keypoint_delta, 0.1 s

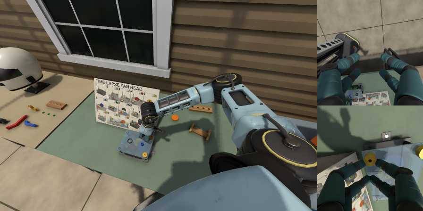R -61 589 304, -10 99 5, -41 0 -91, 16, tips 17 -16 130, 19 17 131, -19 5 128, -19 -5 128. L -499 305 -155, 0 100 0, -91 0 42, 40, tips 19 28 131, 19 -28 131, -19 -28 131, -19 27 131. Base. Head -30 48. Camera 675, 0 74 67, 100 0 0

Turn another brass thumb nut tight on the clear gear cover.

R505501500512499492508499536t502514494i499477490m500486492r500514493 L502499500496500502505500498t500500500i500500500m500500500r500501500 B500500500
